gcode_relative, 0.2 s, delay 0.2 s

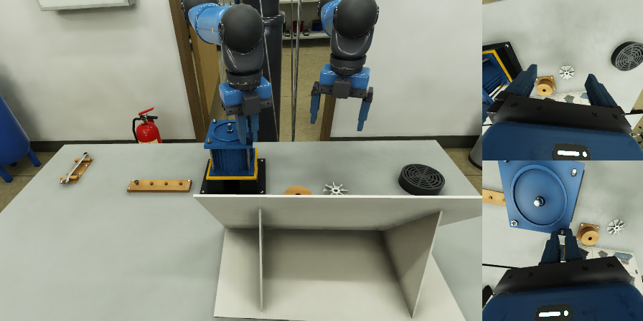R 520 -35 173, 0 0 -100, -34 94 0, 15. L 460 171 169, 0 0 -100, 34 94 0, 94. Camera 1042 -4 525, -78 -7 -63, -5 100 -6

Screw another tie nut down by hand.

T1 G91 G1 X-0.9 Y1.7 Z0.5 A0.0 B0.0 C11.2 S14.6
